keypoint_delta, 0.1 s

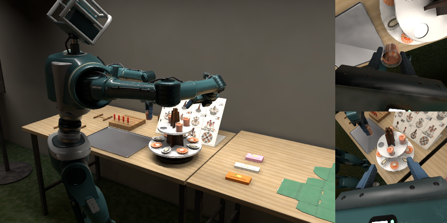R 133 434 1376, -33 65 69, 90 0 43, 75. L -100 557 1590, 0 100 0, 38 0 -93, 41. Base. Camera 1543, 0 32 95, 100 0 0

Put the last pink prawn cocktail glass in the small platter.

R500500500 L523495484498500503504501495 B500500500
